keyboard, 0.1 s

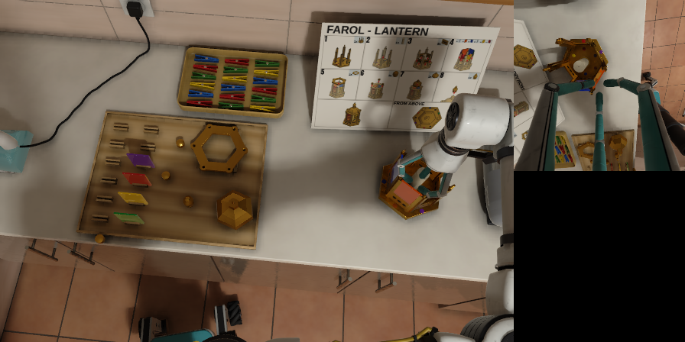R 357 953 344, 1 100 -1, -67 0 -74, 21, tips 0 -17 200, 14 8 199, -15 9 199. Base. Camera 2041, 0 93 36, 100 0 0

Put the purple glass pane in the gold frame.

> r1
